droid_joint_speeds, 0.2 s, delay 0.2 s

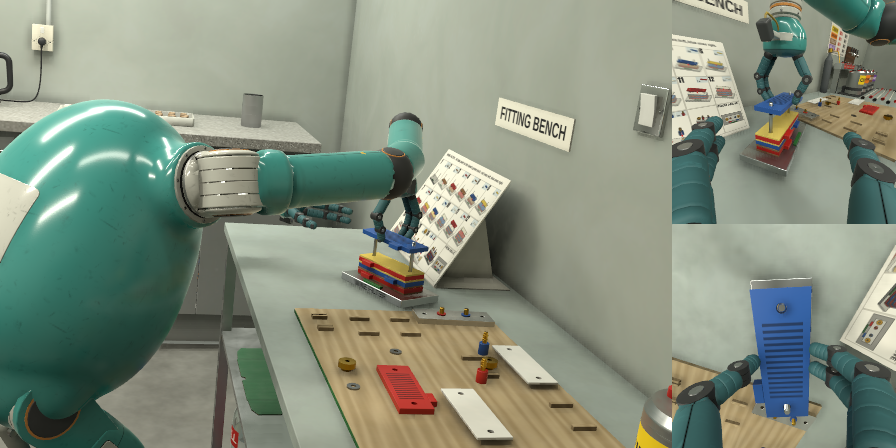R joints 112 42 -62 56 83 -100 49, 656 -145 133, 1 -1 -100, 98 -17 1, 52, tips 0 -35 145, 12 35 146, -12 35 146. L joints 92 59 -77 80 9 39 157, 621 19 129, 18 -98 -9, -98 -18 0, 126, tips 0 75 145, 12 -74 147, -12 -74 147. Torso joints 369. Base. Camera -782 -1230 583, 73 64 -24, 67 -73 11

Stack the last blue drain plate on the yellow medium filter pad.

[-0.02, 0.00, 0.00, 0.00, -0.01, 0.01, 0.00, 0.71, 0.000, 0.000, 0.000, 0.000, 0.000, 0.000, 0.000, 0.000, 0.000, 0.00, 0.00, 0.00, 0.00, 0.00, 0.00, 0.00, 0.00, 0.000, 0.000, 0.000, 0.000, 0.000, 0.000, 0.000, 0.000, 0.000, 0.000, 0.000, 0.000, 0.00]
